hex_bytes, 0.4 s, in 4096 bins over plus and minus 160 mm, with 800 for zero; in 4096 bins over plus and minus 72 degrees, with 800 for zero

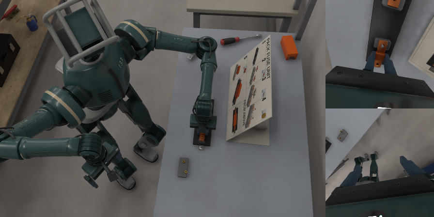R -276 1059 386, 0 100 0, -62 0 -78, 110. L 73 1347 663, 0 100 0, 99 0 -15, 24. Base. Camera 1392, -7 86 51, 100 8 0

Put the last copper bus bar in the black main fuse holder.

8008008008008008000007FE801826800800800FFF800800800
